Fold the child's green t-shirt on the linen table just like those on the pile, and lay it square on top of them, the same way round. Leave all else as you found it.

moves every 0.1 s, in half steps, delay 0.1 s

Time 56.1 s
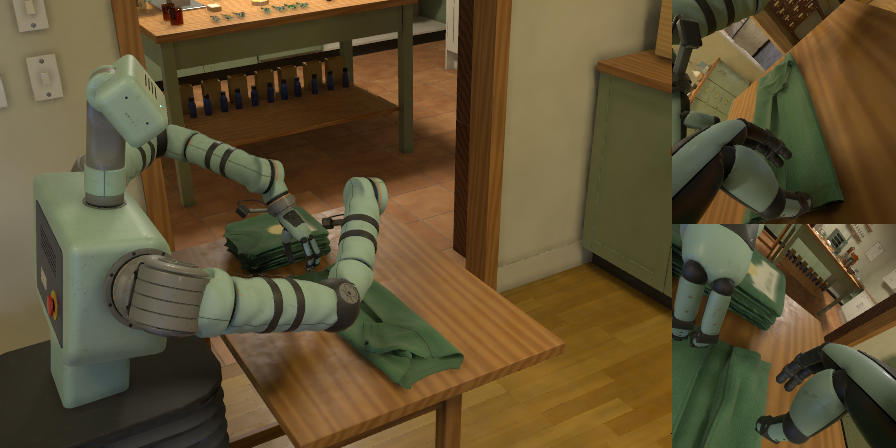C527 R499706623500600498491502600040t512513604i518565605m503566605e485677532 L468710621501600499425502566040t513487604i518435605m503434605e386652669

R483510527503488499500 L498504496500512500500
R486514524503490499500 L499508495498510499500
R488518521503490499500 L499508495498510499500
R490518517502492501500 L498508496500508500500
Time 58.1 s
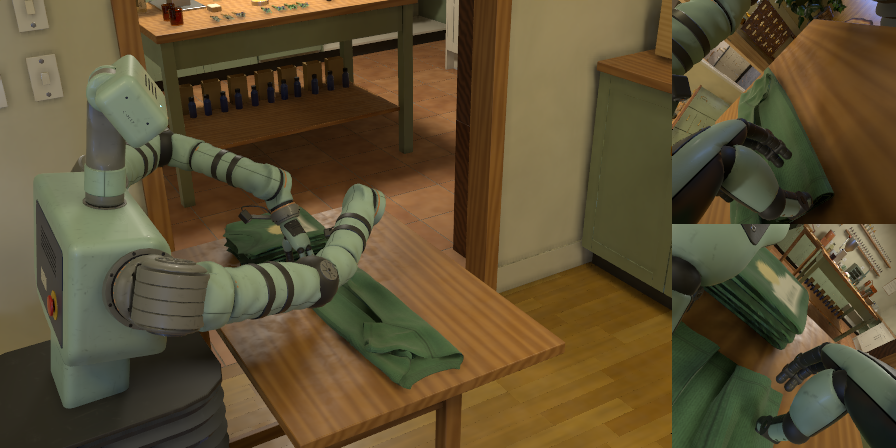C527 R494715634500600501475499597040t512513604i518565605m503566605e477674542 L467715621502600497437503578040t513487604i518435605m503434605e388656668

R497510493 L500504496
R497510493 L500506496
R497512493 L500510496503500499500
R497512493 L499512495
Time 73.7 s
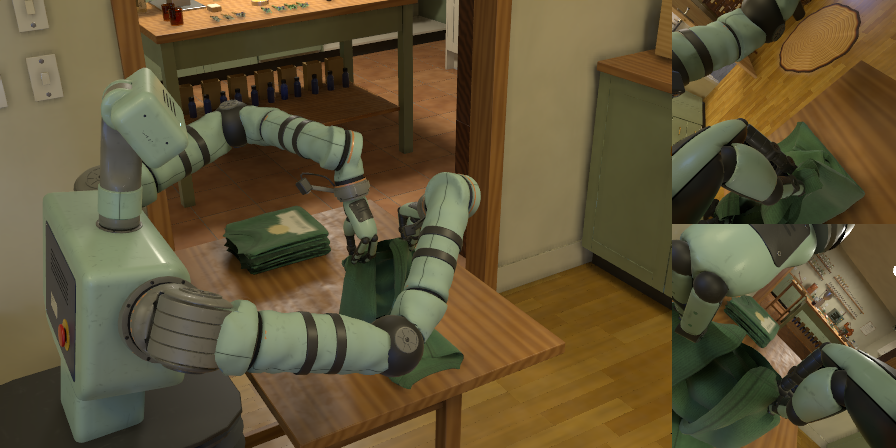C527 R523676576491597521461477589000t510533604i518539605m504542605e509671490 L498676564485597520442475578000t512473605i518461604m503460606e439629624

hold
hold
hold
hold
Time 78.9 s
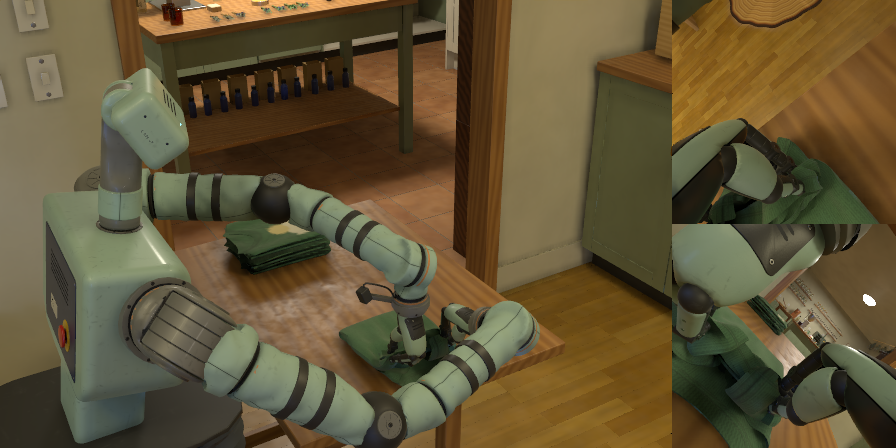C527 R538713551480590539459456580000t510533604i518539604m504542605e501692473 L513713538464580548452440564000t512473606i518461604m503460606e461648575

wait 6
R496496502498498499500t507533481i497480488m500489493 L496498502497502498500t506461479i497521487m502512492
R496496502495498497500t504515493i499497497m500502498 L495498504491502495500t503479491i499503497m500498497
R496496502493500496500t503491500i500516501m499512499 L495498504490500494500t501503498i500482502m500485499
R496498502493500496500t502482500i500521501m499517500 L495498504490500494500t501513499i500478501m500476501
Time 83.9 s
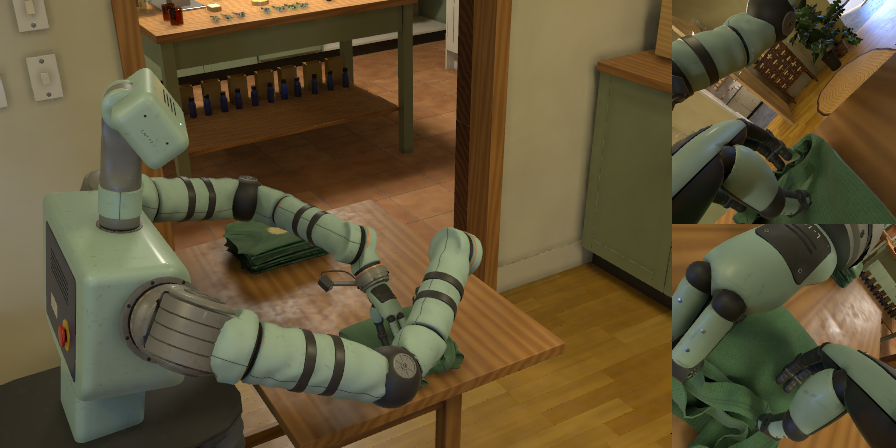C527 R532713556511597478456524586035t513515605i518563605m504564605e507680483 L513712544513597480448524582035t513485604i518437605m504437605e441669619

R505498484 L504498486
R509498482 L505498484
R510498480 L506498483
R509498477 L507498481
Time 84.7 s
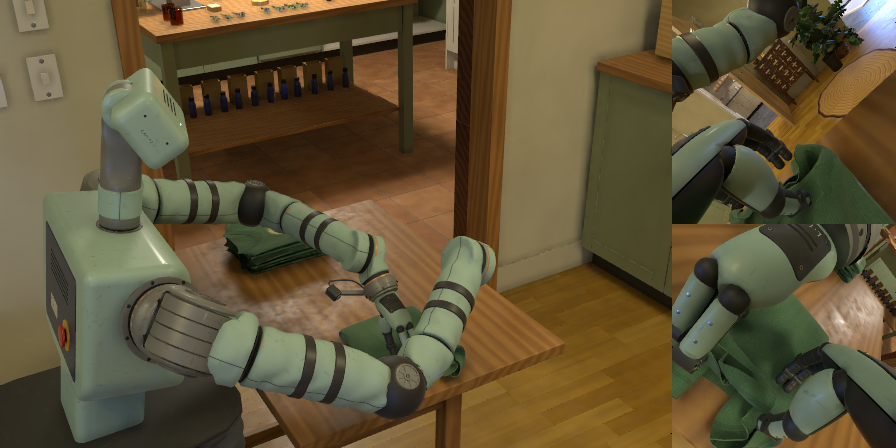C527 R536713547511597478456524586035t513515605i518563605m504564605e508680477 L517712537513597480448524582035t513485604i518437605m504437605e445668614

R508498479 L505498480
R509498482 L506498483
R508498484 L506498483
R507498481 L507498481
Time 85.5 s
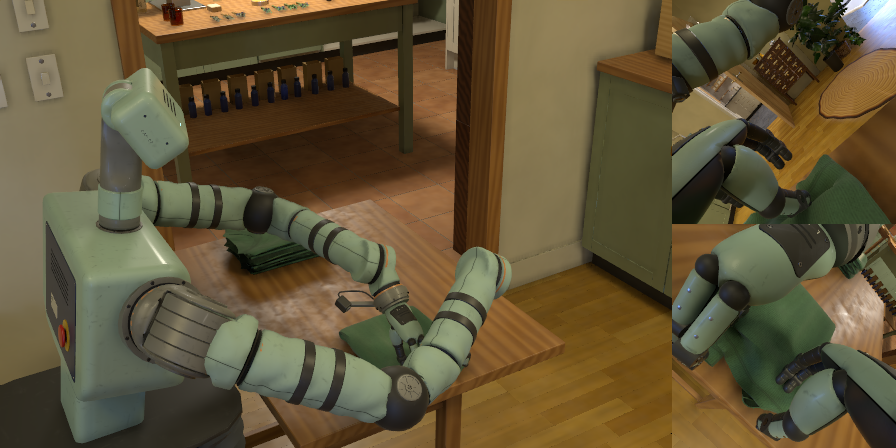C527 R541714539511597478456524586035t513515605i518563605m504564605e508680471 L521713529513597480448524582035t513485604i518437605m504437605e450669606

R505498484 L504498481
R505498484 L505498484
R507498485 L504498486
R505496489502500501500 L503496488500500500500
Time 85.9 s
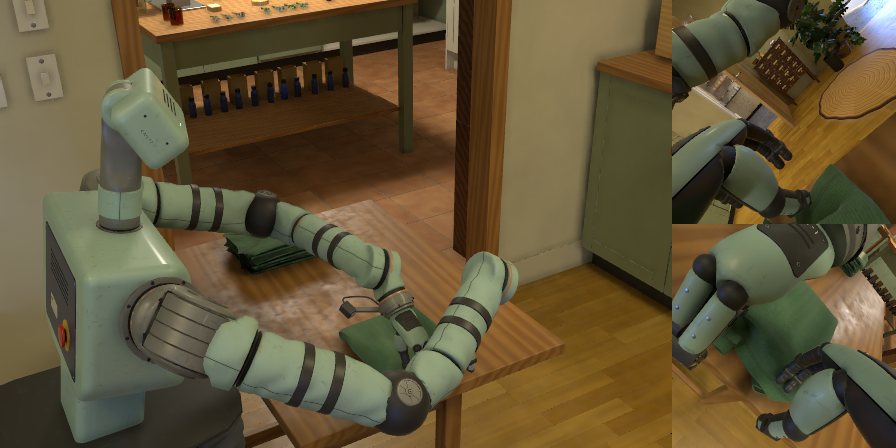C527 R543714535512597478456524586035t513515605i518563605m504564605e509680469 L523714525513597480448524582035t513485604i518437605m504437605e451669601

R502492489503500502500 L505492489502500501500
R503486488503500502500 L502486489505500503500
R502478489505500503500 L501482491505500503500
R502474492507500504500e500498500 L501478491505500503500
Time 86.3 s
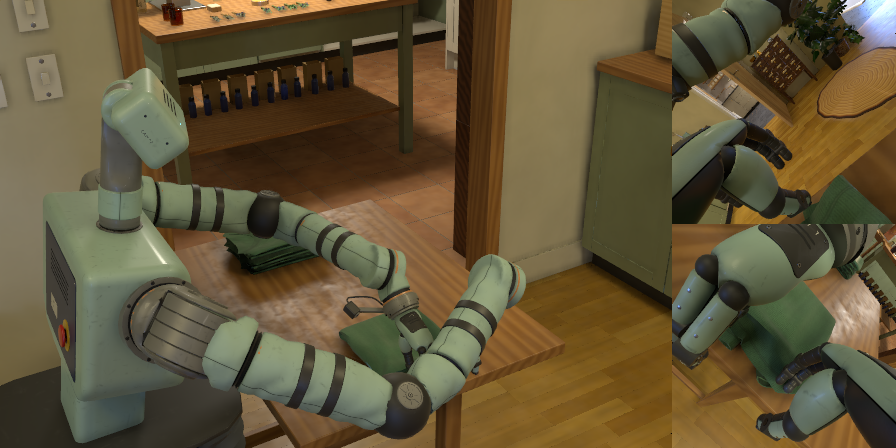C527 R544713533510598481455521587035t513515605i518563605m504564605e509679467 L524712522511598482448521583035t513485604i518437605m504437605e453667598

R501474494505500503500 L501476494506500501500
R499482497 L499484497504500500500
hold
hold
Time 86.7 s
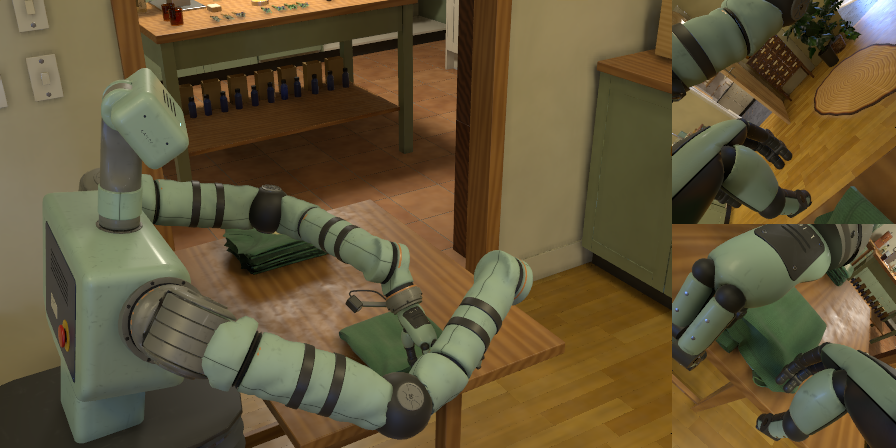C527 R545709532508598484455518587035t513515605i518563605m504564605e509678466 L525709521509599486448517584035t513485604i518437605m504437605e455663596

hold
R497490498503508499500t500501500m500499500 L492490509498498499500i500499500
R497484498503514499500t500509498i500495499m500497499 L486482519t501491499i500505500m500502500
R497480501502516501500t500502500i500498500m500497500 L481478524498498499500t500498500i500501500
R499478502503520502500t500506499i500496500m500497499 L482476526498496499500t500494499i500504500m500502500
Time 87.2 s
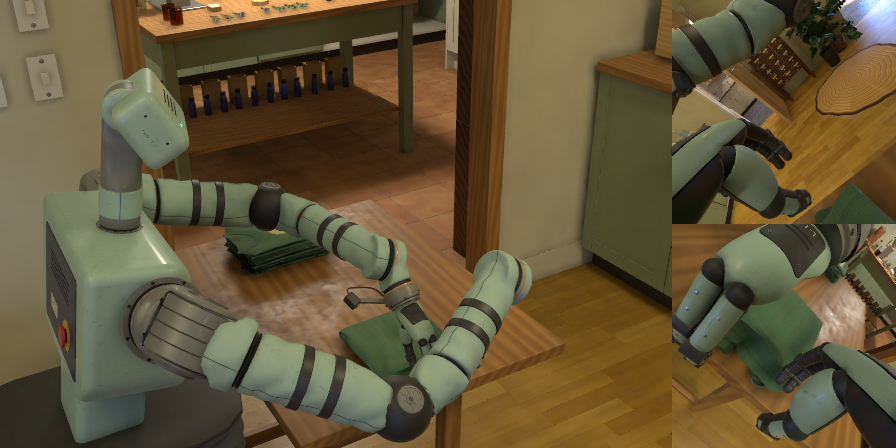C527 R545708531507599485460517590032t513517604i518562605m504563605e509678464 L524708523510598485447518583033t513483604i518437605m504437605e454663599

R497478501504520500500t501514497i500492499m500495499 L482476529497496498500t501484496i500510498m500506499
R497478501503520499500t500498500i500500501m500500501 L481474531t500498500i500502500m500501500
R497478501503522499500m500501501 L480476533498496499500t500506502i500498501e485486536
R497478501504524500500t499491502 L479476534496496500500t499510502e482486538
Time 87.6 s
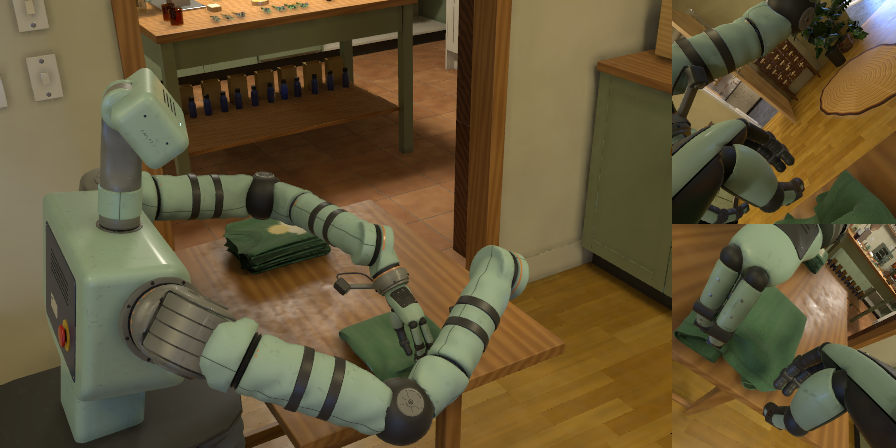C527 R545703532504599486476514596021t513525603i518558605m504559605e509677460 L520702530512598483445520581018t513473603i518444604m504441605e450659609

R498480499503526502500i500502500 L478478536496496500500
R498480499503526502500 L479478539497496498500i500499500
R497482501504526500500 L479482543497496498500t500501500m500499500
R497484501505528499500 L478486545496496500500
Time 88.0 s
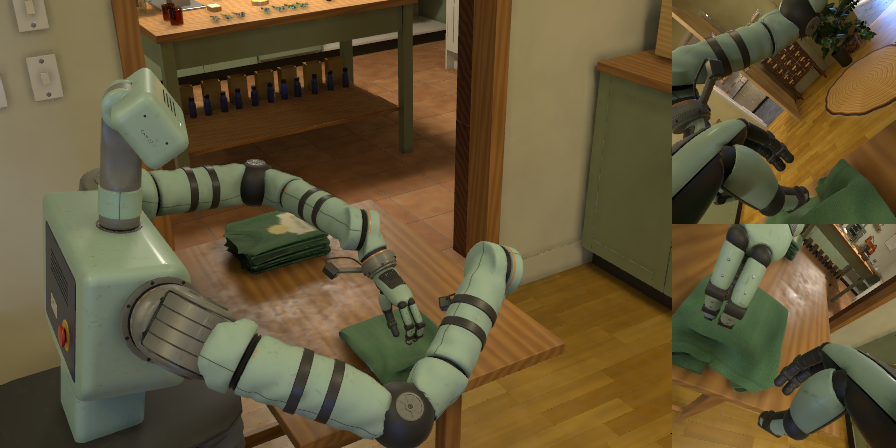C527 R545699532501599489495511599030t512518605i518561606m504560606e509677457 L516698538514597481443524578029t513481604i518440605m504440605e445657619

R493486503508530498500 L478488548497496501500
R491486506508534498500 L478490552497496501500
R489488510508534498500 L479490558497496501500
R485488514510534499500e493516496 L482490564496496502500
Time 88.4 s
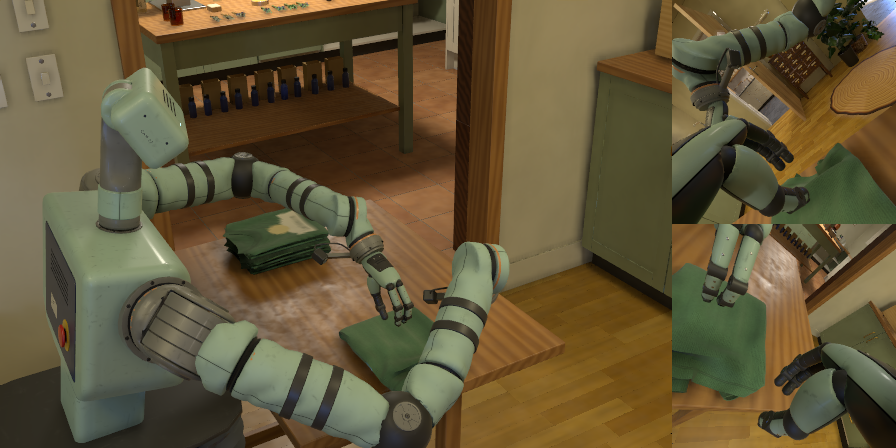C527 R544697533500600494517506598030t512518605i518561606m504560606e508677454 L512696548515597479440526576030t513482604i518440605m504439605e439657625

R481488519511536497500e493518500 L483492567495496501500
R477490523509536496500e495514504 L485492571496496500500
R475488527508536498500e497510510 L487492572497496501500
R473490528510536499500 L487492572496496502500
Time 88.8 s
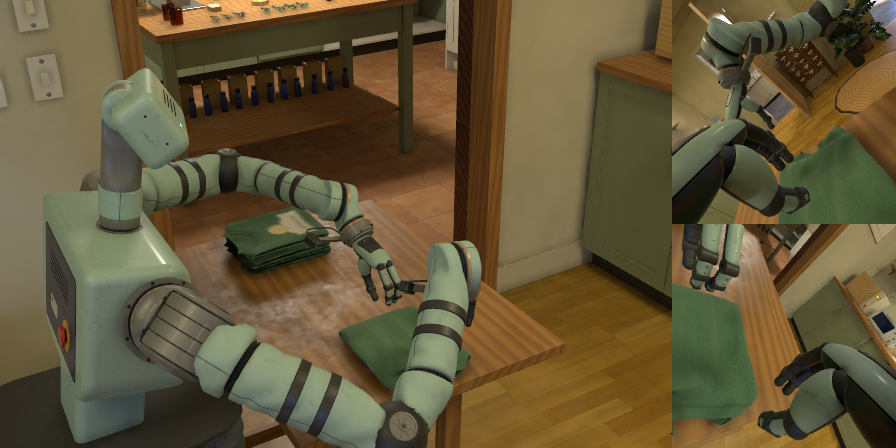C527 R540695538501600502546498589030t512518605i518561606m504560606e506681453 L508695565515596476437528573030t513482604i518440605m504439605e427658635

R471490532511536497500 L490492571496496502500
R470492534509538496500 L493494570496496500500
R471492536509538496500 L496496568496496500500
R471494536510536499500 L498496562497496501500
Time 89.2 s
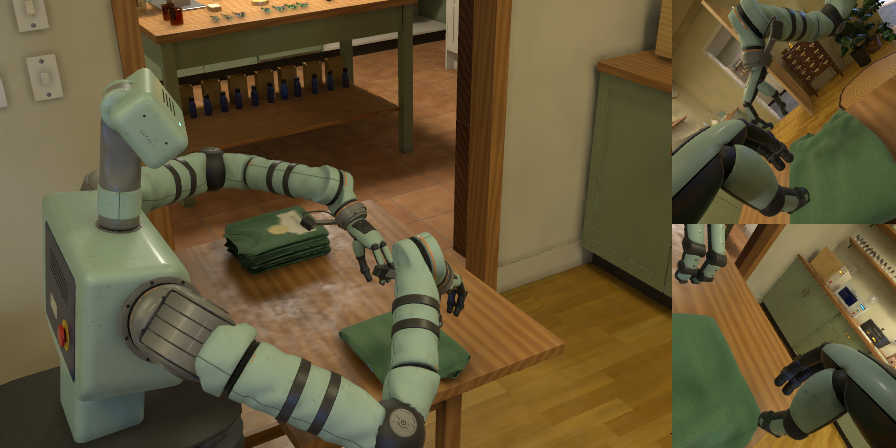C527 R535694545505600508569491572030t512518605i518561606m504560606e506683459 L507694580516595474435530570030t513482604i518440605m504439605e419660640

R472496535510536499500 L499496556497496501500
R472496535509534496500 L500496549495496501500
R471498536507532492500 L503496546496494500500
R472496539505528491500 L504498544496494500500
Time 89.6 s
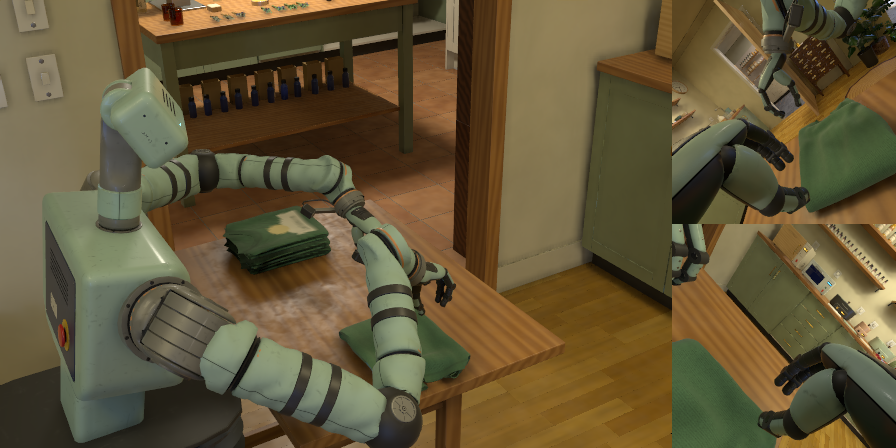C527 R530693552509599513584486553030t512518605i518561606m504560606e506685466 L507693591516594471433532567030t513482604i518440605m504439605e416661641

R471496541505526491500 L502498543496494500500
R470498542505526491500 L503498542497494498500
R469498544506524490500 L505498538497496498500
R467498543506524490500 L506496536497496501500
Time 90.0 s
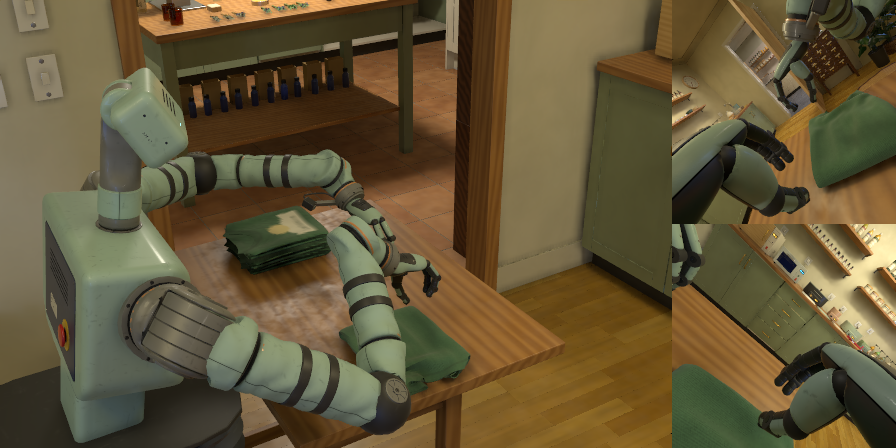C527 R524693562518597514592478533030t512518605i518561606m504560606e503689481 L508693602518593469430534563030t513482604i518440605m504439605e414663642

R467498543503524490500 L507496535497494501500
R469496544503522490500 L508496533497494498500
R469496544505522491500 L507498530497496498500
R468498546505522491500 L510498527497496498500
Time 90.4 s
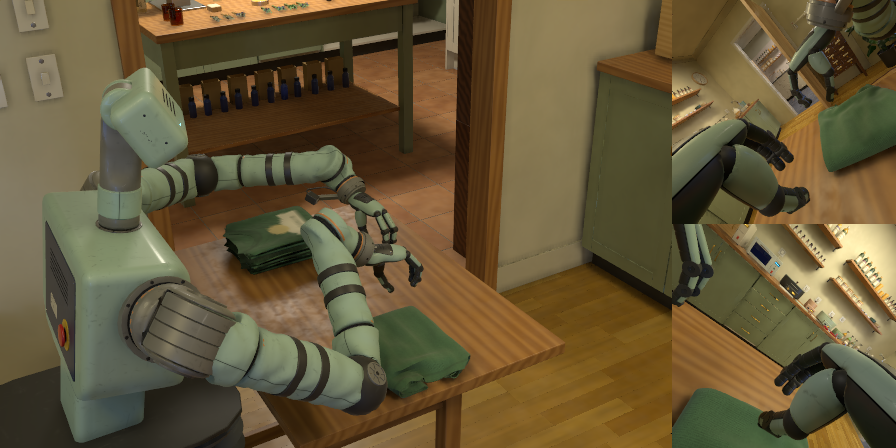C527 R517693573528595513595470513030t512518605i518561606m504560606e491693500 L510693611519592466428537559030t513482604i518440605m504439605e414664641

R469498544505520491500e464494560 L509498524498496499500e512498496
R470498542504520493500e466488556 L510496522498496499500
R472496542504520493500 L511496521498496499500
R473496540504518493500e470480550 L510496518498496499500
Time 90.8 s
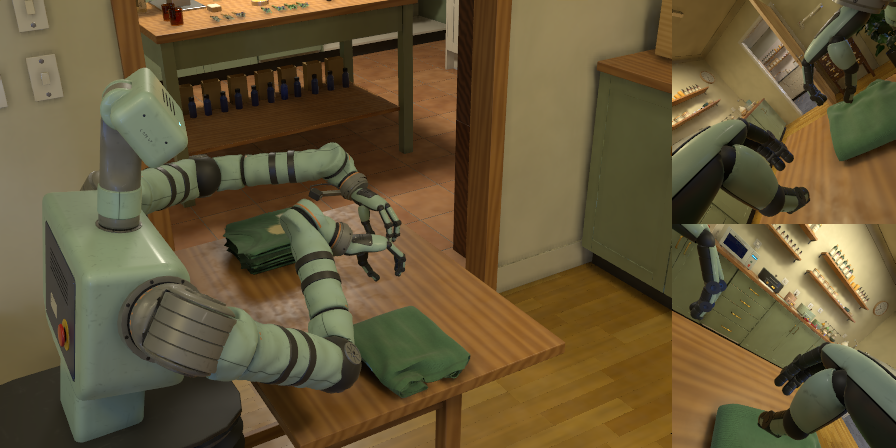C527 R511693582534593511594465498030t512518605i518561606m504560606e484693511 L512694616521591465427538557030t513482604i518440605m504439605e415664641

R472498539504516493500e478474545 L510496515498496499500
R474498536504514493500e480470541 L511496513497496501500
R476496532503514495500e479468539 L509496512497496501500
R478496529503512495500e481466535 L508496510498496499500
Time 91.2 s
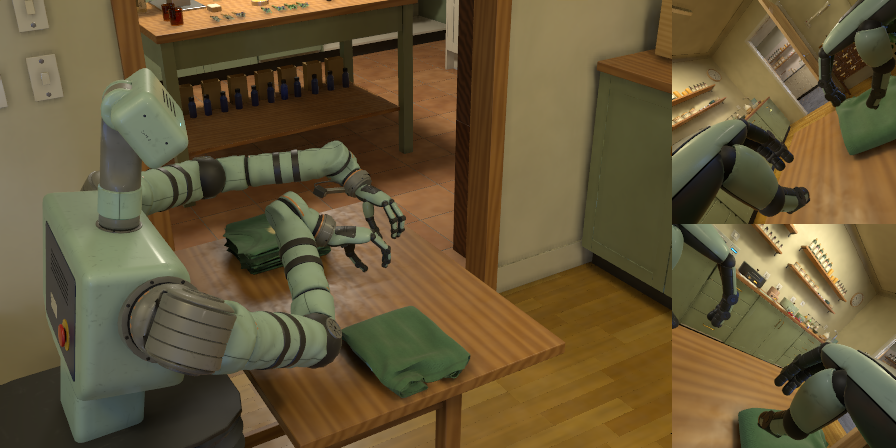C527 R506694592541591509591461485030t512518605i518561606m504560606e477688521 L515694621522590463426540554030t513482604i518440605m504439605e418664639

R488496516
R496496502503502499500
hold
L499496497
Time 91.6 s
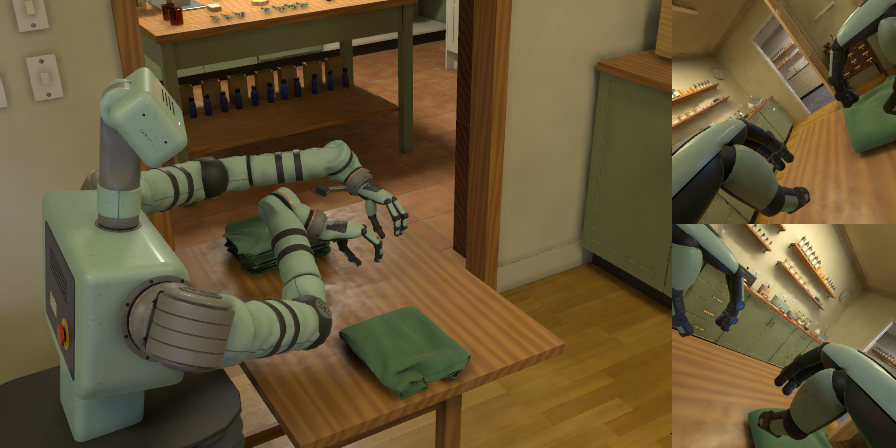C527 R503694596543590507589459479030t512518605i518561606m504560606e474684526 L516694622523590463425541552030t513482604i518440605m504439605e419664639

hold
hold
hold
R500496496 L500496496
R501496494 L501496494
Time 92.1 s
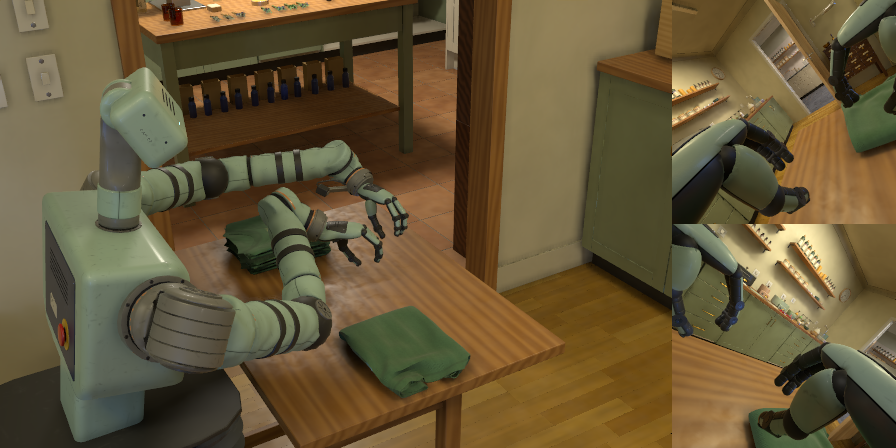C527 R503693596543590508589459479030t512518605i518561606m504560606e474684526 L517694622523590463425541552030t513482604i518440605m504439605e419664639

hold
hold
hold
B499502497
B496509487
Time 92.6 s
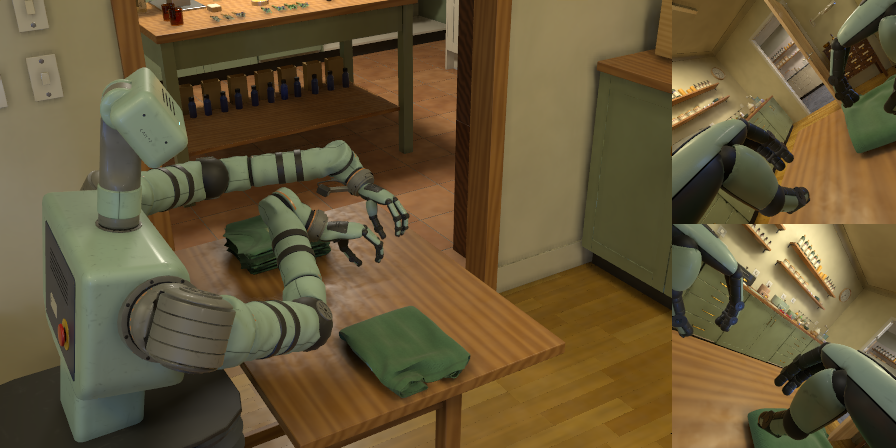C527 R504693596543590508589459479030t512518605i518561606m504560606e474684526 L517694622523590463425541552030t513482604i518440605m504439605e420664639

B492520474
B488530462
B484538451
B482546441
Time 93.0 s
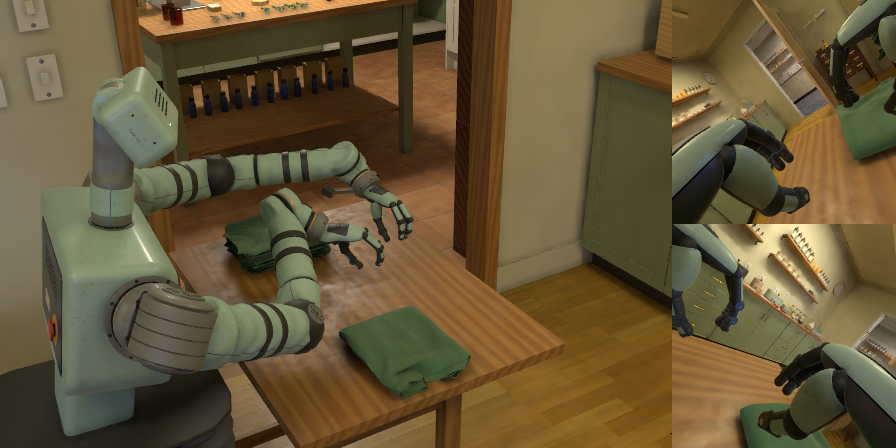C527 R503693592543590505587459473030t512518605i518561606m504560606e469684525 L519694617520590461429540558030t513482604i518440605m504439605e422664642

B480552434
B479556429
B479557426
B479557427
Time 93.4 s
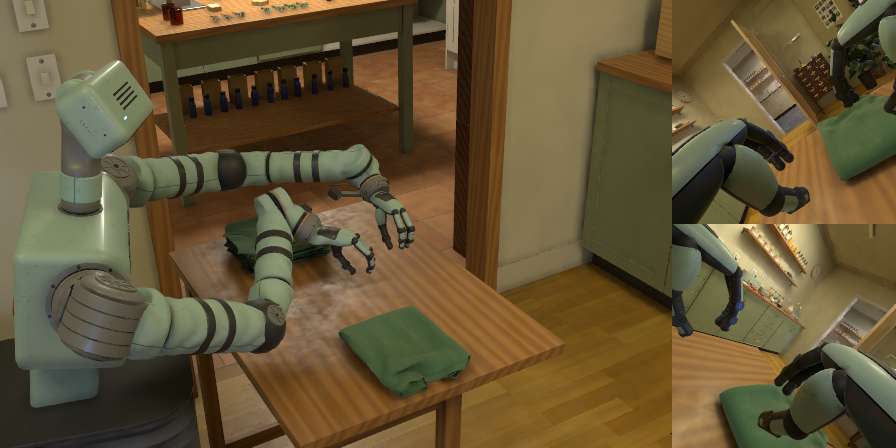C527 R499693585544590495579459454030t512518605i518561606m504560606e448684527 L519693606511590458444541572030t513482604i518440605m504439605e433664652

R499498497 B479555431
B481550436
L498496496 B484543444
B486536454
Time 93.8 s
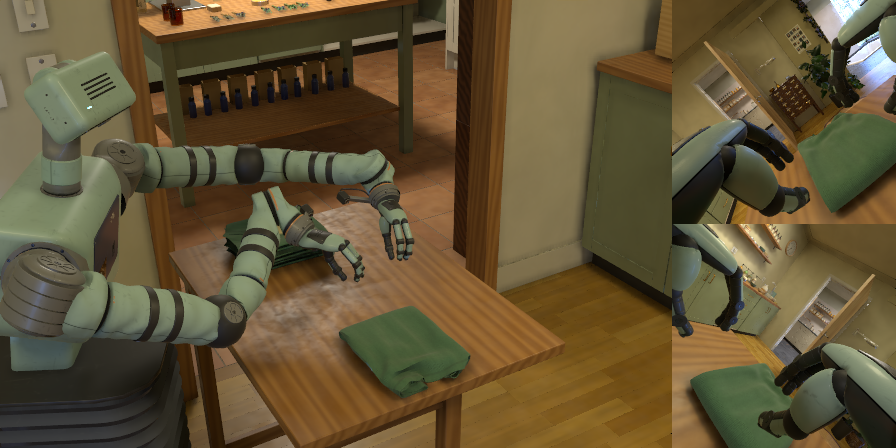C527 R493693579542590486567459439030t512518605i518561606m504560606e433684532 L518693595502590456460541582030t513482604i518440605m504439605e442664657

B489526466
B493516479
hold
hold
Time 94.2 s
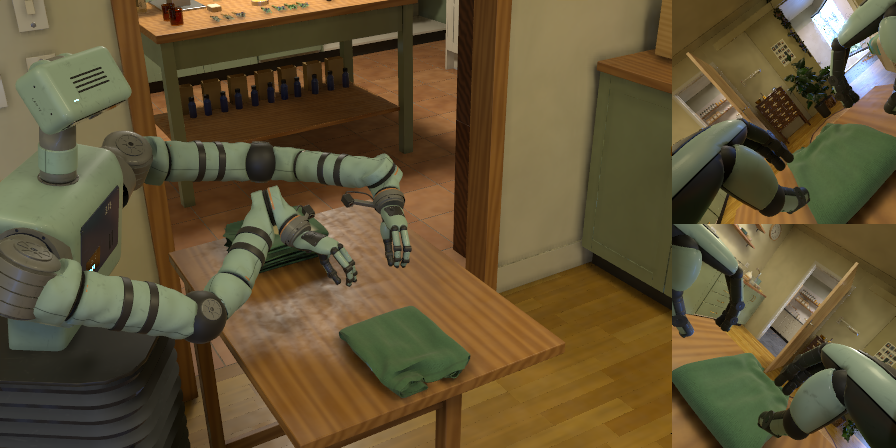C527 R491693576540590482562459433030t512518605i518561606m504560606e428685534 L517694591498590456467541585030t513482604i518440605m504439605e446664659

R499498495 L499498495 B500500500
R498504496502500501500 L498504496
R497512498 L497512498503500499500
R500518493502502504500e510494487 L497518493504500500500
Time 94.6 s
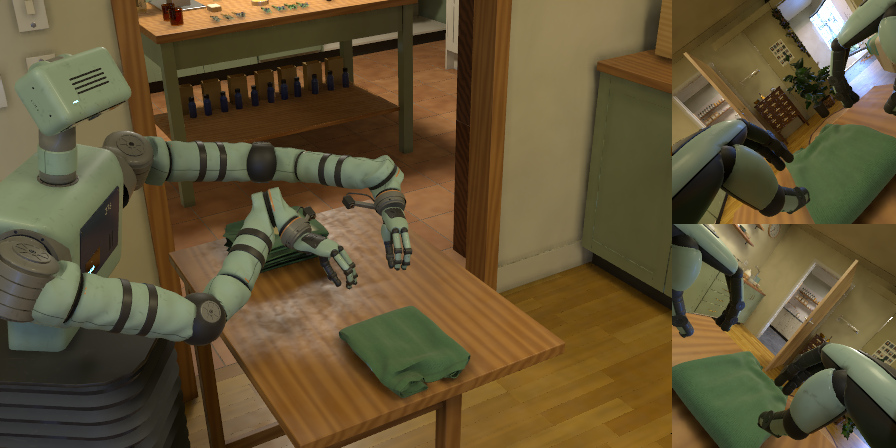C527 R491695575540590483562460432030t512518605i518561606m504560606e428685534 L517695590498590457467540585030t513482604i518440605m504439605e446665658

R503520488504502505500e513490482 L498522487506500501500
R503524488504502505500e513490482 L499524486506500501500
R503526488504502505500e513488482 L498526487506502501500
R502526489504502505500e513486482 L499528490507502500500
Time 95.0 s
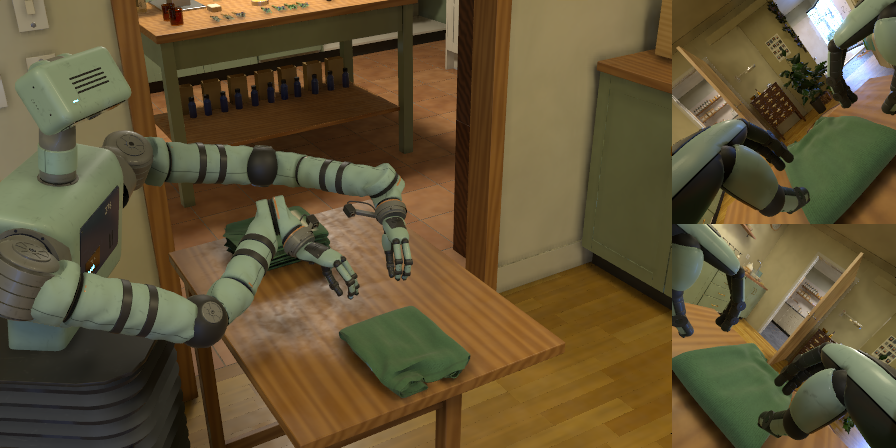C527 R492700574537592484562463431030t512518605i518561606m504560606e430684531 L517700588497592460467537587030t513482604i518440605m504439605e447666656

R501526491504502505500e516484482 L499528490507500500500
R501528491504500505500e515484483 L499530490506500501500
R501528491504500505500e514484485 L499530490506500501500
R501528491505502503500e509488489 L498528492
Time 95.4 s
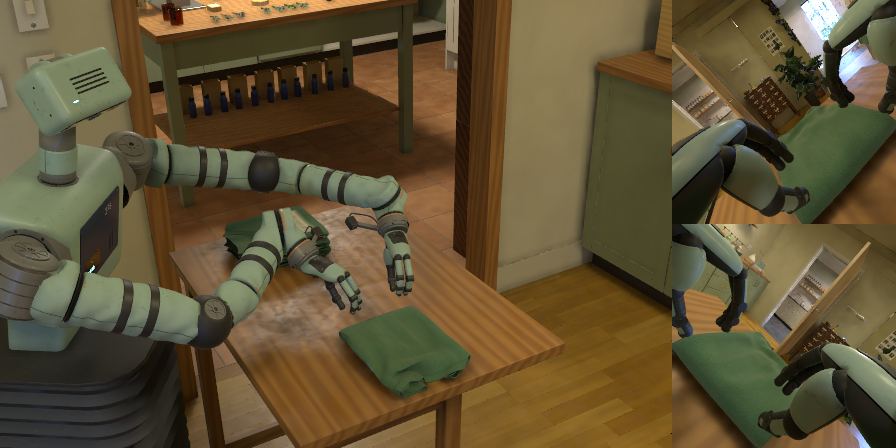C527 R493708572533593486563467429030t512518605i518561606m504560606e433681527 L518708586495593465467532589030t513482604i518440605m504439605e448668651

R500528493505502503500e501502494 L499528495504500500500
R499524495504500505500e498506496 L499524495504500500500
R499524495e498502496 L499522495504500500500
R499520495502500501500 L498520496
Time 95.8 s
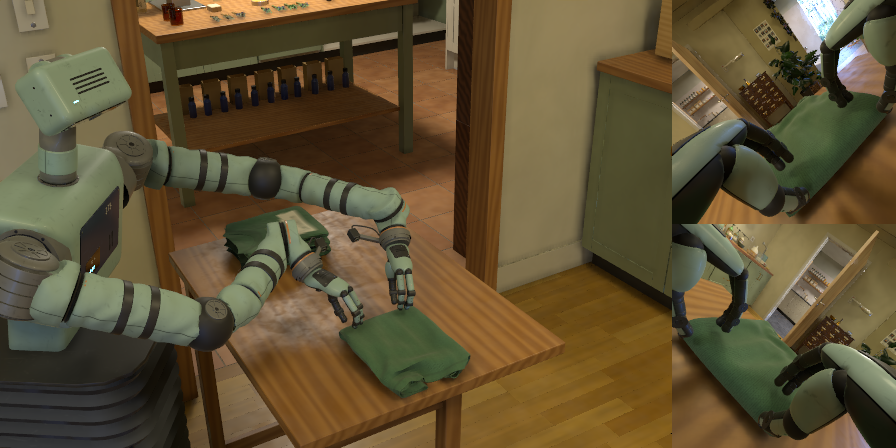C527 R494714571531594488563471428030t512518605i518561606m504560606e433682526 L518714585495594467467529590030t513482604i518440605m504439605e449670649

R498516496503500502500 L498518496503500499500
hold
hold
R497496498
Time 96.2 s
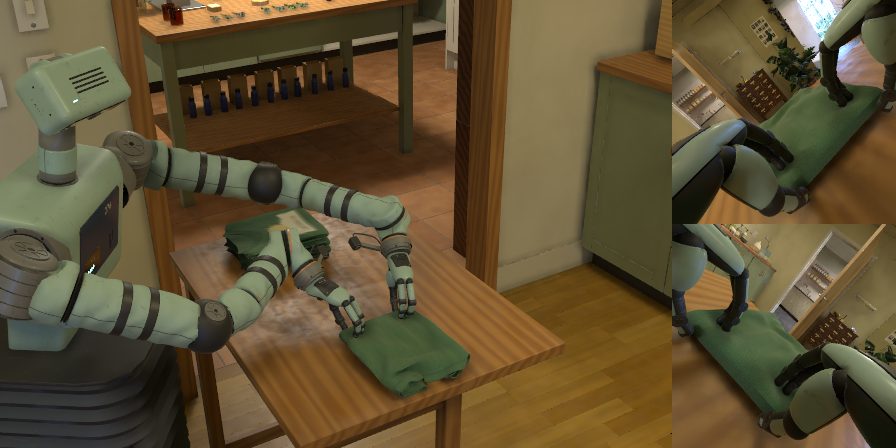C527 R494718571529595490563473427030t512518605i518561606m504560605e432683525 L518718585495595469467528590030t513482604i518440605m504439605e449672646

hold
Rm500501500
hold
L497498498
R497500498 L496500500
hold
L497498498
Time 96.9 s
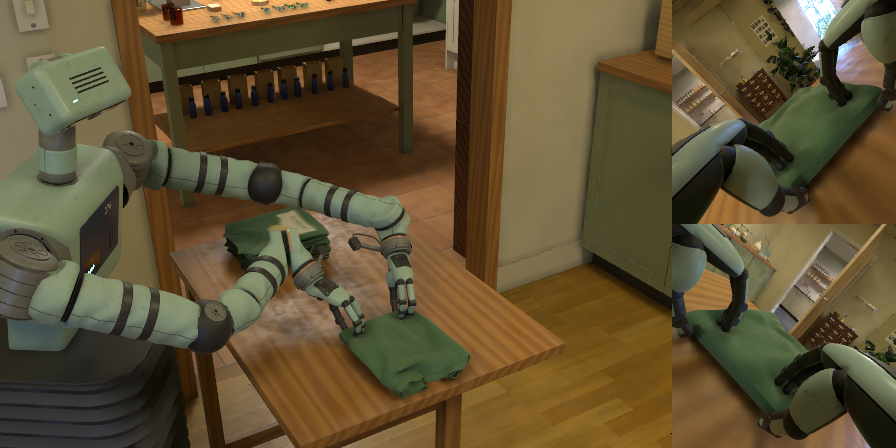C527 R494718571529595490563473427030t512518605i518561606m504561605e432683525 L518719585495595469467528590030t513482604i518440605m504439605e449672646

R498498499 L497500498
R499500497 L497502498m500500501
R497500498
R497500498 L497500498
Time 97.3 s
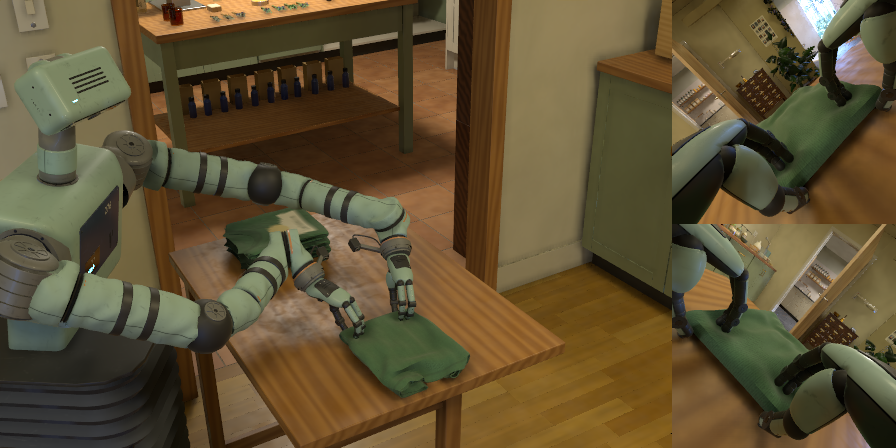C527 R494719571530595490563473427030t512518605i518561606m504561605e432683525 L518719585495595469467528590030t513482604i518440605m504439605e449672646

L497502498
Rm500500499
R498500496
Lm499500500
Rm499499500 Lt500501501
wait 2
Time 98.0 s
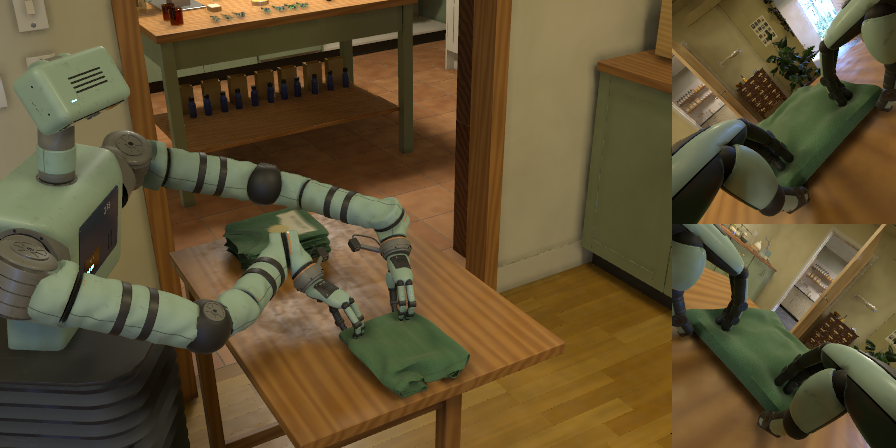C527 R494719571530595490563473427030t513518605i518561606m503561605e432683525 L518719585495595469467528590029t512481605i518440605m503439606e449672646

Rm500500501
Lt501502500
R499500497t500505500i500494500m500496501 Lt500495500i500505500m501506500
R500500496m500495500 L499500495t500494500
R501500494t500505500i500494500m500495500 Li500505500m500506500
R500500493t500505500i500494500m500494500 L500500496t500495500i500506500m500506500
R499500495i500494500 L500500496t500494500i500506500m500506500
